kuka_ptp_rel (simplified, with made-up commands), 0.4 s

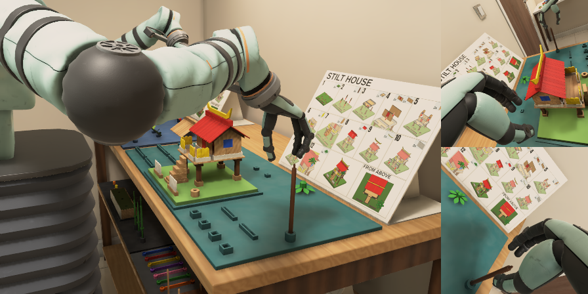R joints 28 73 -27 122 69 -81 75, 466 -313 174, 5 0 -100, 100 0 5, 38, tips 13 14 104, 18 65 106, 3 65 106. L joints 41 48 -15 103 117 -97 23, 468 176 241, -18 -26 -95, -61 78 -10, 30, tips 12 -18 105, 18 -61 105, 4 -60 106. Torso joints 305. Base. Camera 77 -902 388, 40 87 -28, 91 -41 0

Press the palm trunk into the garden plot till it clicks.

R: PTP_REL {A1 -1.97, A2 -0.91, A3 0.03, A4 -4.06, A5 -2.34, A6 4.65, A7 -4.56}
R: GRIP(44.5)
R: SET_thumb({thumb_x 0.2, thumb_y -1.9, thumb_z 0.0})
R: SET_index({index_x 0.0, index_y 2.6, index_z 0.0})
R: SET_middle({middle_x 0.0, middle_y 1.9, middle_z 0.0})
L: PTP_REL {A1 -0.01, A2 0.01, A3 0.01, A4 0.05, A5 0.00, A6 0.01, A7 0.03}
L: GRIP(30.0)
